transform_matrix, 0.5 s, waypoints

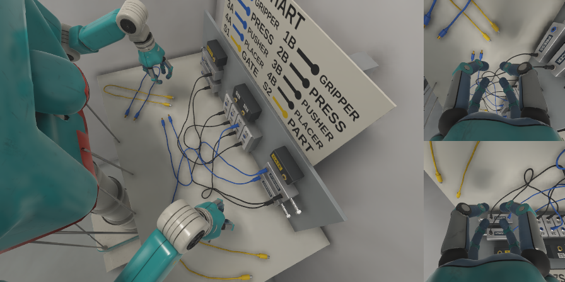R 334 -281 160, 44 1 -90, 63 71 31, 30, tips 0 -22 123, 22 0 123, 0 22 123, -22 0 123. L 345 233 188, 22 -9 -97, 54 84 4, 31, tips 0 22 123, 22 0 123, 0 -22 123, -22 0 123. Base. Camera 237 -331 764, 26 40 -88, 91 -40 9
right matrix: -0.642 0.629 0.438 0.334 0.702 0.712 0.006 -0.281 -0.308 0.312 -0.899 0.160; gripper: 0.030; thumb: 0.000 -0.022 0.123; index: 0.022 0.000 0.123; middle: 0.000 0.022 0.123; ring: -0.022 0.000 0.123
left matrix: -0.811 0.542 0.219 0.345 0.536 0.839 -0.095 0.233 -0.235 0.040 -0.971 0.188; gripper: 0.031; thumb: 0.000 0.022 0.123; index: 0.022 0.000 0.123; middle: 0.000 -0.022 0.123; ring: -0.022 0.000 0.123
base: 0.000 0.000 0.000

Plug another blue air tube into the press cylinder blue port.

right matrix: -0.642 0.629 0.438 0.334 0.702 0.712 0.006 -0.280 -0.309 0.312 -0.899 0.160; thumb: 0.000 -0.022 0.122; middle: 0.000 0.022 0.124
left matrix: -0.412 0.908 0.071 0.248 0.905 0.417 -0.083 0.235 -0.105 0.030 -0.994 0.136; thumb: 0.000 0.022 0.124; ring: -0.021 0.000 0.123
